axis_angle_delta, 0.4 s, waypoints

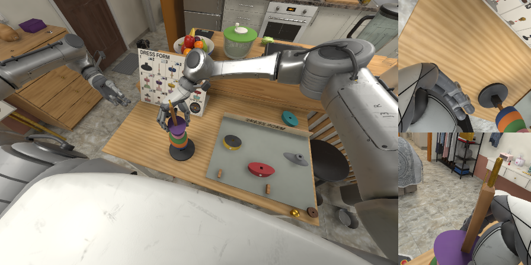R 369 198 222, -34 -17 -92, -54 84 4, 59, tips 12 12 134, 25 87 135, 7 88 135, -11 43 71. L 426 469 226, -31 -95 -7, -2 -7 100, 27, tips 14 -23 134, 25 -66 137, 7 -67 137, -11 -43 72. Base. Camera 120 25 656, 49 16 -86, 31 -95 0

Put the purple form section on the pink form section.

right position: -0.1 0.0 0.0; rotation: 0.08 -0.88 -0.46 0.1; gripper: 9.2; thumb: -0.3 -2.1 -0.2; index: -0.1 1.5 0.0; middle: 0.0 1.5 0.1; ring: 0.0 0.0 0.0
left position: 0.0 0.0 0.0; rotation: 0.14 -0.13 0.98 0.7; gripper: 2.7; thumb: 0.0 0.0 0.0; index: 0.0 0.0 0.0; middle: 0.0 0.1 0.0; ring: 0.0 0.0 0.0
base: 0.0 0.0 0.0
